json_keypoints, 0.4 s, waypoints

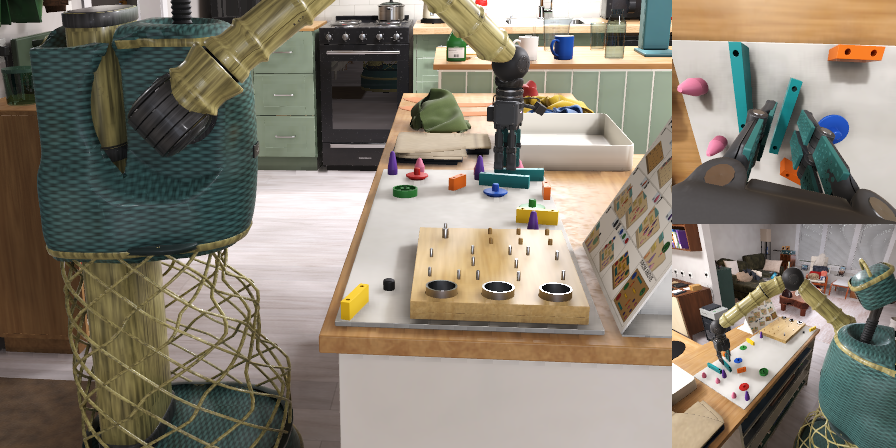R 775 169 74, 0 0 -100, -29 -96 0, 30. Base. Camera 577 -1916 562, -10 95 -30, 100 10 -2
{"arm": {"points": [774.7, 169.3, 193.7, 782.2, 193.4, 73.7, 767.4, 145.3, 73.7]}, "base": [0.0, 0.0, 0.000]}

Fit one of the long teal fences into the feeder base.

{"arm": {"points": [769.9, 168.3, 160.4, 777.3, 192.4, 40.4, 762.5, 144.2, 40.4]}}
